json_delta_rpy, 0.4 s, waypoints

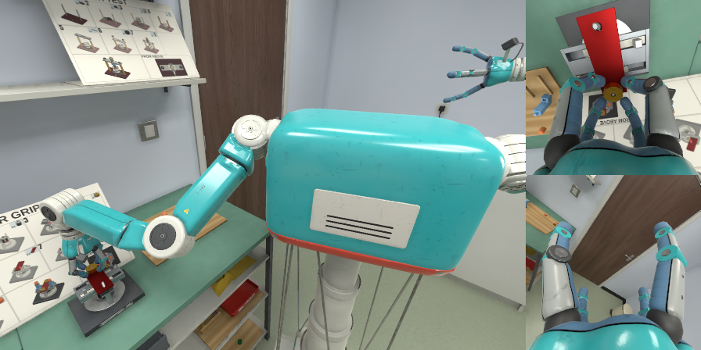R 363 -235 620, 31 94 -14, 94 -33 -8, 126, tips 0 -73 123, 72 0 123, 0 72 123, -72 0 123. L -243 687 117, 1 1 -100, -98 -22 -1, 34, tips 0 24 123, 24 0 123, 0 -24 123, -24 0 123. Base. Camera -559 65 668, 85 28 -45, 31 -95 1

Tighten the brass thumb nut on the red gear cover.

{"right": {"position": {"x": 0.4, "y": -0.8, "z": -0.6}, "rotation": {"roll": -0.1, "pitch": -0.1, "yaw": 0.1}}, "left": {"position": {"x": -0.2, "y": 0.2, "z": 0.3}, "rotation": {"roll": 0.0, "pitch": 0.0, "yaw": -2.1}, "grip": 0.16, "thumb": {"thumb_x": 0.0, "thumb_y": -8.5, "thumb_z": 0.0}, "index": {"index_x": -9.0, "index_y": 0.0, "index_z": 0.1}, "middle": {"middle_x": 0.0, "middle_y": 6.2, "middle_z": 0.1}, "ring": {"ring_x": 5.0, "ring_y": 0.0, "ring_z": 0.0}}, "base": {"forward": 0.1, "left": 0.0, "turn_left": 0.0}}
